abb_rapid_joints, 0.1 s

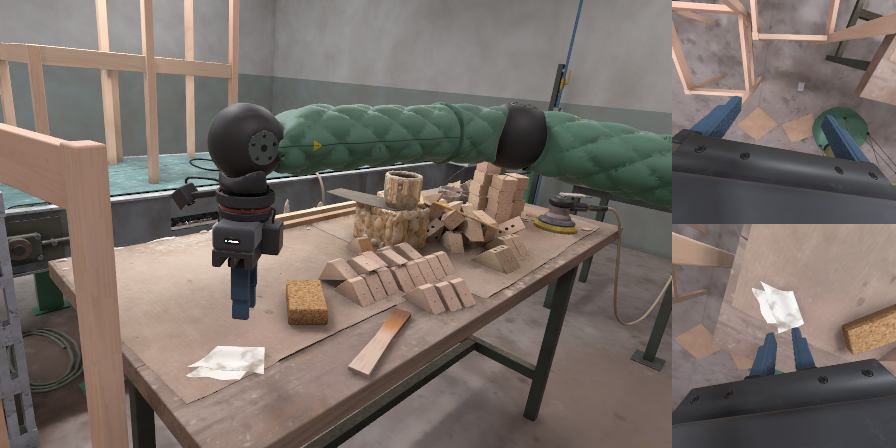R joints 97 -11 -92 73 -83 89 -138, 696 389 841, 0 -1 -100, 66 -75 0, 22. L joints -53 87 74 103 93 -110 11, 559 735 950, 0 0 -100, 0 -100 0, 110. Torso joints 450. Camera 260 684 1125, 66 -69 -31, -70 -71 8
T_ROB_R: MoveAbsJ [97.1,-10.7,-92.1,72.7,-82.7,88.8,-138.2], vmax, fine, tool0;
T_ROB_R: g_MoveTo 22.1;
T_ROB_L: MoveAbsJ [-53.4,86.9,73.6,103.5,92.7,-109.6,11.3], vmax, fine, tool0;
T_ROB_L: g_MoveTo 110.0;
Set_torso [449.9];

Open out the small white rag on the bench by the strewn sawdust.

T_ROB_R: MoveAbsJ [95.9,-14.6,-92.8,67.4,-83.8,87.8,-143.6], vmax, fine, tool0;
T_ROB_L: MoveAbsJ [-53.4,86.9,73.7,103.6,92.7,-109.6,11.3], vmax, fine, tool0;
